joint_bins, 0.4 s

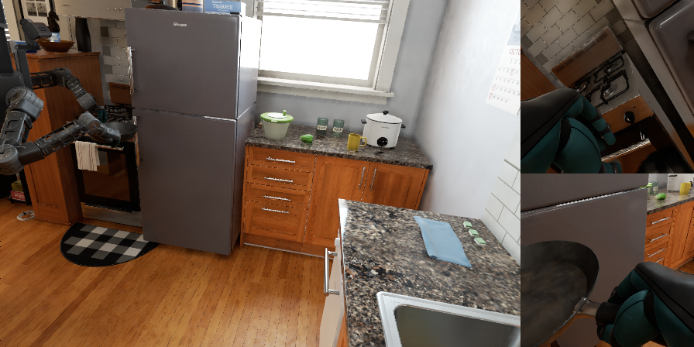R joints -47 40 55 138 83 -64 32, 348 -381 1007, 14 60 -79, 96 -26 -4, 0, tips 16 42 122, 21 51 124, 6 45 122, -12 48 121. L joints 98 10 -105 106 60 -115 137, 480 32 1001, 18 19 -97, -68 -68 -26, 23, tips 14 -28 124, 21 -65 126, 4 -66 125, -13 -66 122. Torso joints 343. Base. Camera -336 -2063 1597, 69 61 -40, 69 -72 7

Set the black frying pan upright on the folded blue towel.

128 130 128 127 129 126 129 0 128 128 128 128 128 128 128 128 128 128 128 128 128 128 128 128 128 128 128 60 128 128 128 128 128 128 128 128 128 128 128 128 128 138 111 78
